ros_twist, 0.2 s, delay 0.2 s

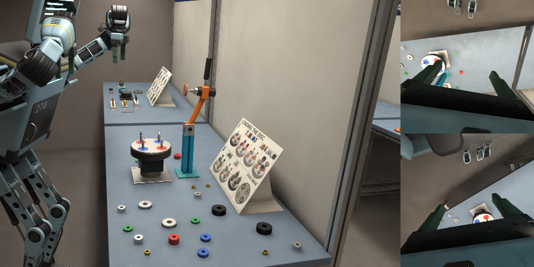R 274 -145 457, -5 0 -100, 0 100 0, 110. L 419 129 495, -2 0 -100, 0 100 0, 110. Base. Camera 929 -1543 719, -6 95 -32, 100 8 6

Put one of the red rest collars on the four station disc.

right_twist: {linear: {x: 0.033, y: 0.000, z: -0.130}, angular: {x: -0.01, y: 0.15, z: 0.00}}
right_gripper: {position: 0.110}
left_twist: {linear: {x: -0.008, y: 0.001, z: -0.074}, angular: {x: 0.00, y: 0.00, z: 0.00}}
left_gripper: {position: 0.110}
cmd_vel: {linear: {x: 0.000, y: 0.000}, angular: {z: 0.00}}
